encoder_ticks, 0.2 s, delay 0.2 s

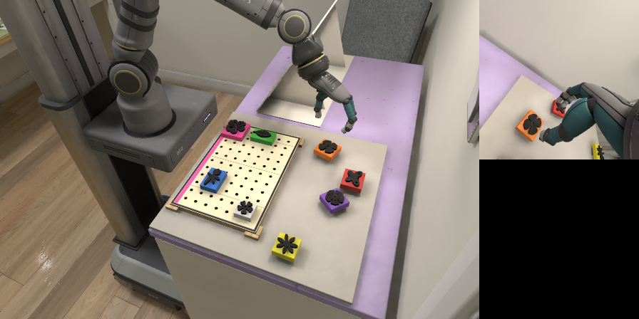R joints -20 16 -12 101 -25 32 44, 553 40 119, 0 -1 -100, 95 -31 0, 57, tips 13 4 104, 18 74 105, 3 75 105. Torso joints 492. Camera 645 -577 608, -34 63 -70, 91 41 -7
1823,2225,1908,3202,1769,2415,2550,57,13,4,104,18,74,105,3,75,105,492

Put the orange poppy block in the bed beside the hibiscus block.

1797,2275,1881,3263,1715,2307,2629,58,13,4,104,18,74,105,3,75,105,492
